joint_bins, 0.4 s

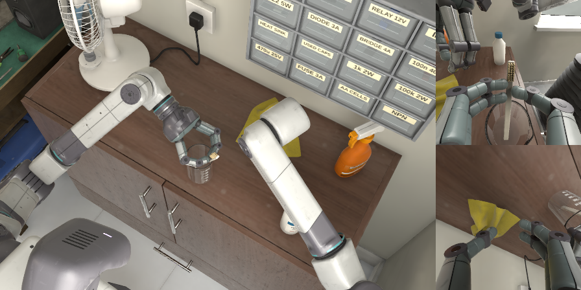R joints 78 22 -59 102 62 -96 -70, 656 -16 932, 23 25 -94, -73 68 0, 35, tips 0 -27 145, 12 25 147, -12 25 147. L joints 44 30 -20 112 100 -87 43, 549 66 927, -16 -88 -45, -99 17 1, 4, tips 0 13 130, 12 -9 130, -12 -9 130. Torso joints 169. Camera 118 -215 1950, 41 25 -88, 53 -85 1

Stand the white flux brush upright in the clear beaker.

128 128 128 128 128 128 128 72 128 128 128 128 128 128 128 128 128 123 128 126 126 126 130 122 0 128 127 128 128 128 128 128 128 128 128
